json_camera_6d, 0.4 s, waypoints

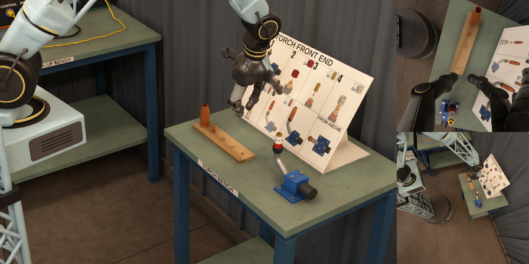R 133 -72 1798, -10 76 64, 66 -43 61, 20, tips 0 -23 176, 30 125 156, 0 21 178, -30 124 157. Base. Camera 1880, 1 -86 -51
{"arm": {"position": [0.133, -0.072, 1.798], "rotation": [-0.745, -0.485, 0.458, 0.660, -0.434, 0.614], "gripper": 0.020, "thumb": [0.000, -0.023, 0.176], "index": [0.030, 0.125, 0.156], "middle": [0.000, 0.021, 0.178], "ring": [-0.030, 0.124, 0.157]}, "base": [0.000, 0.000, 0.000]}

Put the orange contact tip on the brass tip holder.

{"arm": {"position": [0.104, -0.081, 1.836], "rotation": [-0.977, -0.041, -0.208, -0.150, -0.555, 0.818], "gripper": 0.020, "thumb": [0.000, -0.023, 0.176], "index": [0.030, 0.124, 0.156], "middle": [0.000, 0.021, 0.178], "ring": [-0.030, 0.124, 0.156]}, "base": [0.000, 0.000, 0.000]}
